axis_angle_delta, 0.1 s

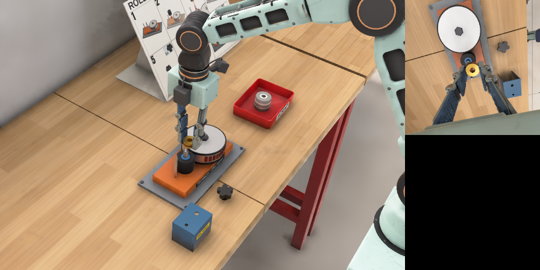R 541 72 1004, -1 0 -100, -100 0 1, 28. Base. Camera 27 882 1890, 38 -64 -67, -83 -56 7

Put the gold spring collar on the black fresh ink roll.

position: 1.1 -0.3 -0.6; rotation: -0.11 -0.98 0.16 0.4; gripper: 0.0
